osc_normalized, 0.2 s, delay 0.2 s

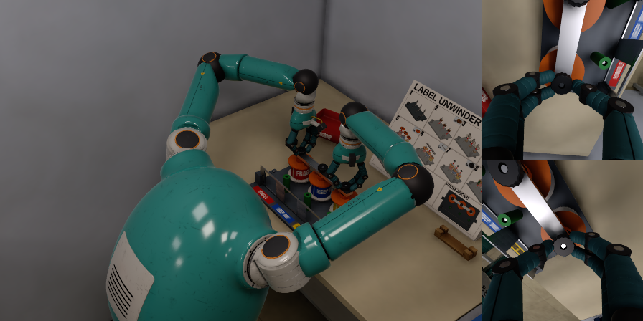R 458 14 975, 0 1 -100, 88 -47 0, 19, tips 0 -19 145, 12 17 146, -12 18 146. L 447 212 975, -1 0 -100, -99 -16 1, 19, tips 0 19 144, 12 -18 146, -12 -17 145. Base. Camera -437 -959 2104, 39 68 -63, 86 -51 -2

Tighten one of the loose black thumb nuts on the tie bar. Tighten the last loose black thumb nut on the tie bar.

[-0.002, -0.001, 0.000, -0.004, 0.009, -0.643, 0.89, 0.000, -0.108, 0.048, 0.000, 0.081, 0.031, 0.000, 0.080, 0.028, -0.002, -0.001, -0.001, -0.012, 0.007, -0.640, 0.89, 0.000, 0.125, 0.059, 0.000, -0.096, 0.037, 0.000, -0.089, 0.034, 0.000, 0.000, 0.000]
